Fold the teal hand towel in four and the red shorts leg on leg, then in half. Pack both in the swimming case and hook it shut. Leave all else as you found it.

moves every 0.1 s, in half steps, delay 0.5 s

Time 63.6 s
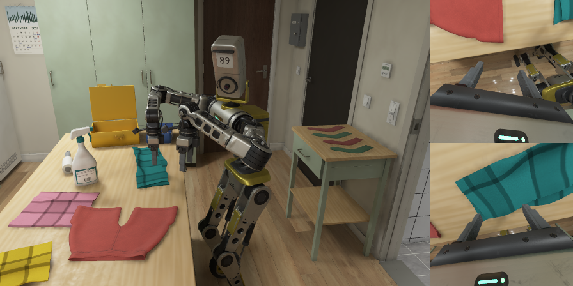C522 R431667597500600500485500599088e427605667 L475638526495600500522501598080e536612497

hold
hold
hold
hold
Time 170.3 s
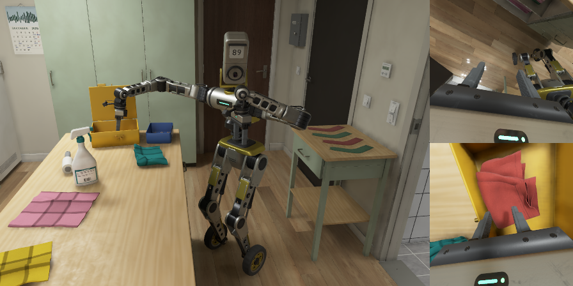C522 R357664708483598496474500597044e416608762 L530635586500600500463500593070e595611592

R502452498505500505500
R503450496505500505500
R502452498505500505500e502476490
R500472500
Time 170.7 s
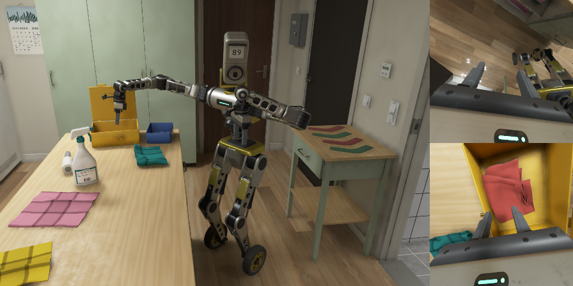C522 R357654708482598497474498597044e416605761 L530635586500600500463501593070e595611592

R500492500
hold
hold
R500506502499512496500
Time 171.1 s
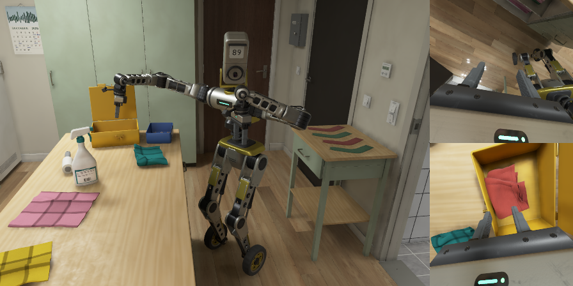C522 R357643707478598501474494596044e417601760 L530635586500600500463500593070e595611592

R497512504497524493503
R495514503495530493500
R497514506495530493500
R497514506495530493500
R497514506495530493503
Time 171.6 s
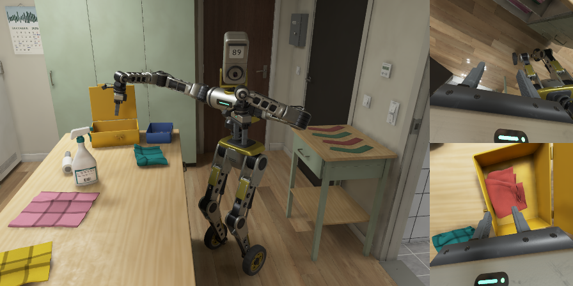C522 R357642707478598501475493597044e417600759 L530635586500600500463500593070e595611592

R497516506497530493500
R497518506497530493500
R497518507497530495500
R497520507497530495504
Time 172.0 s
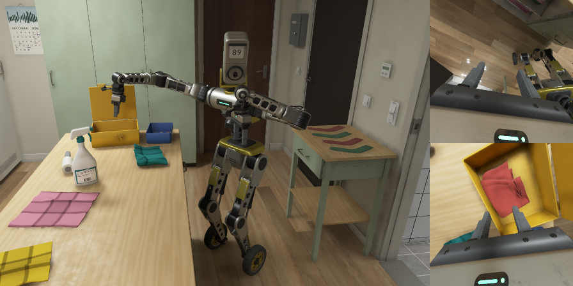C522 R357645708485599502497497600047e416601757 L530635586500600500463500593070e595611592

R495520507497530495500
R495520507496530497500
R497522507498530498500
R496522509499532496504
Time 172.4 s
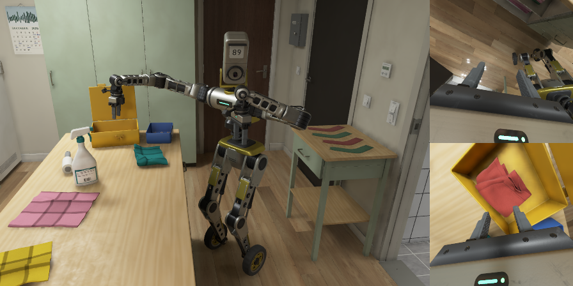C522 R356648709490599503521499598050e415602755 L530635586500600500463500593070e595611592

R494524509499532496500
R494526509496530497500
R495526507496530497500
R496526509498530498504e498502498
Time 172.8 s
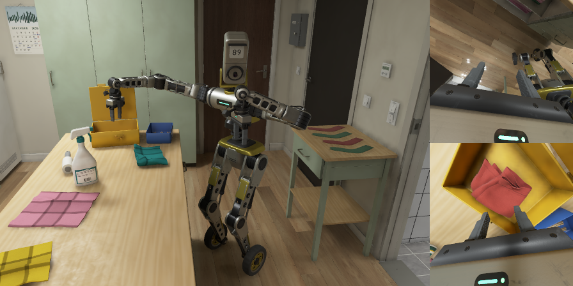C522 R355653711494600502543501590054e415604755 L530635586500600500463500593070e595611592

R497526507498530498500
R497526506498530498500
R497528506498530500500
R497530506498530500500
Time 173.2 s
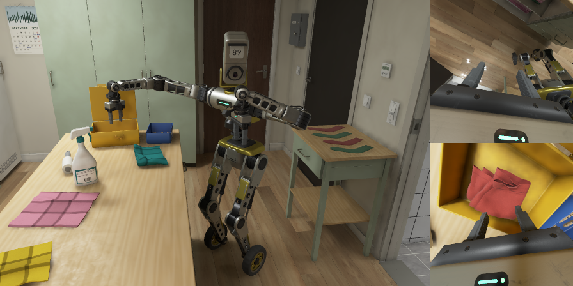C522 R354659713497600502563500577058e414607754 L530635586500600500463500593070e595611592

R497532506498532500500
R497534506500532500500
R497534506500530500500
R497532504498528500500
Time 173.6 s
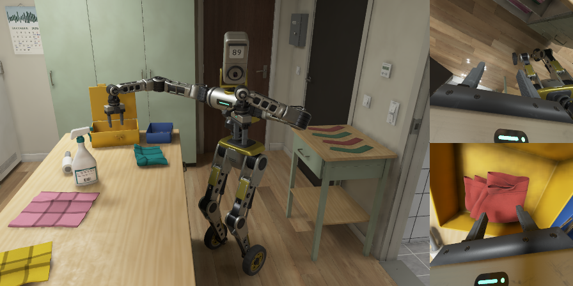C522 R353665715499600501580500560062e414608754 L530635586500600500463500593070e595611592

R497528504498520500500
R499526504500512500500
R500524500500506500500
R500522500
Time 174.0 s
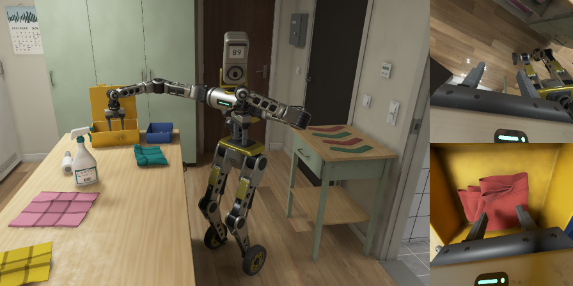C522 R352672716500600501592500539062e413611754 L530635586500600500463500593070e595611592

R500518500
R500516500
R500514498
R500514498
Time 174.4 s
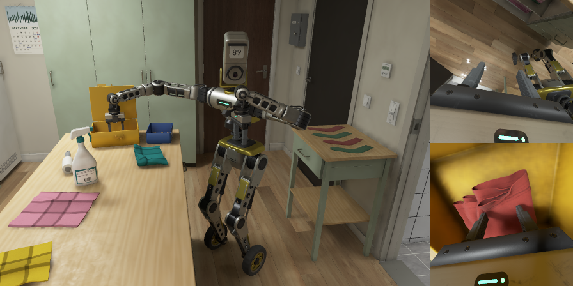C522 R352678717500600500596500526062e413613753 L530635586500600500463500593070e595611592

R500514500
R500512500
hold
hold
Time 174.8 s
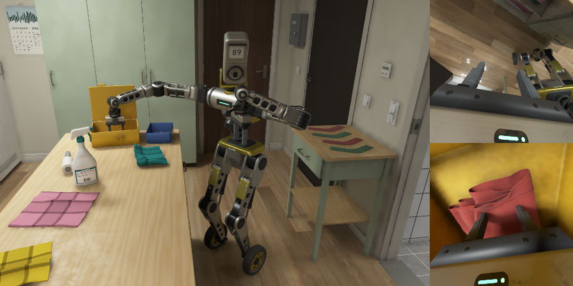C522 R352682717500600500597500526062e413614753 L530635586500600500463500593070e595611592

R500504502
R499504504
R499504506
R498506512
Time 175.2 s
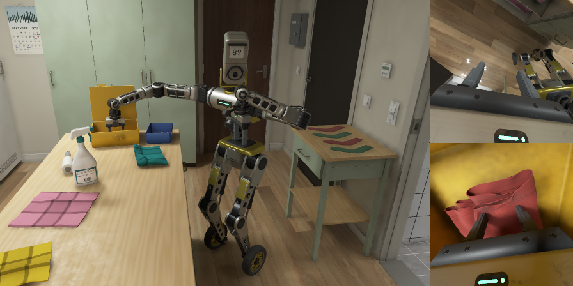C522 R352684716500600500597500526062e413615753 L530635586500600500463500593070e595611592

R497506518
R495504524
R494504529
R492506529
R493506527
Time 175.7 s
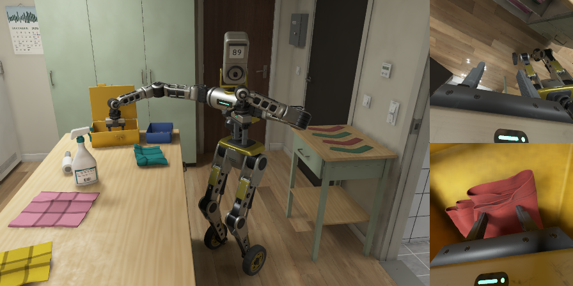C522 R352684717500600500596501526062e413615753 L530636586500600500463500593070e595611592

R495504526
R496504522
R497504516
hold
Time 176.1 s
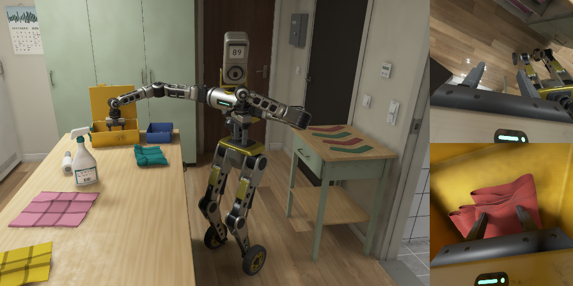C522 R351684721500600499596501526062e413616755 L530636586500600500463500593070e595611592

hold
R499498504
R499488504
R500476502
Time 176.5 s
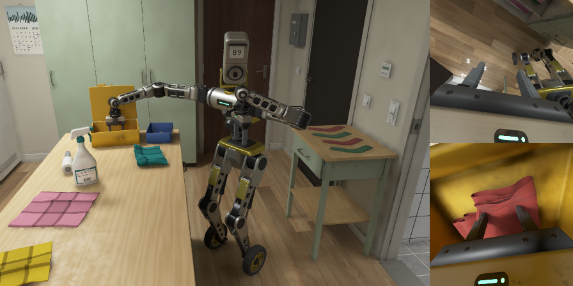C522 R350684725500600499596501526062e414616756 L530635586500600500463500593070e595611592

R500466500
R500462498
R503458496
R503458494500502500500
